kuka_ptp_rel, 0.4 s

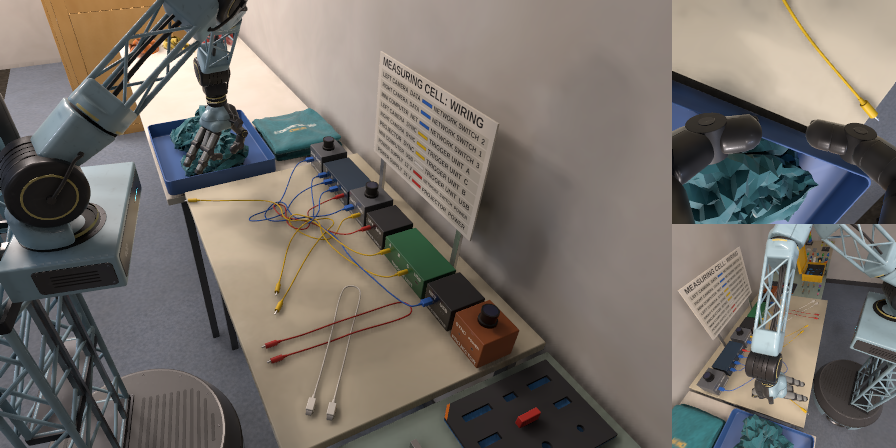R joints -22 52 50 109 -57 48 -109, 386 534 141, 2 -2 -100, -83 -55 -1, 31, tips 0 -28 158, 30 123 158, 0 26 160, -30 125 157. Torso joints 605. Base. Camera 413 -843 909, 19 76 -62, 97 -23 1

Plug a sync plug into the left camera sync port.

PTP_REL {A1 0.95, A2 0.39, A3 4.42, A4 7.34, A5 -5.50, A6 -1.14, A7 -17.28}
GRIP(31.3)
